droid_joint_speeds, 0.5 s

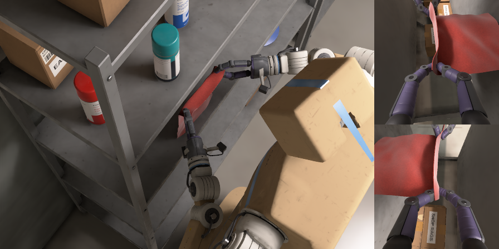R joints -23 37 -2 129 -20 -1 34, 378 -193 1156, 77 64 -8, 6 5 100, 0, tips 0 -2 146, 0 8 146. L joints 21 27 -77 120 31 -26 18, 380 -24 1155, 72 -69 -8, -6 6 -100, 0, tips 0 7 146, 0 -7 148. Torso joints 689. Camera 8 523 2578, 23 -34 -91, -83 -56 0

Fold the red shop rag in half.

[0.08, 0.10, 0.07, 0.17, -0.05, -0.18, 0.21, 1.00, 0.000, 0.000, 0.000, 0.000, 0.000, 0.000, 0.08, -0.01, 0.07, 0.16, -0.06, -0.23, 0.01, 1.00, 0.000, 0.000, 0.000, 0.000, 0.000, 0.000, 0.000]
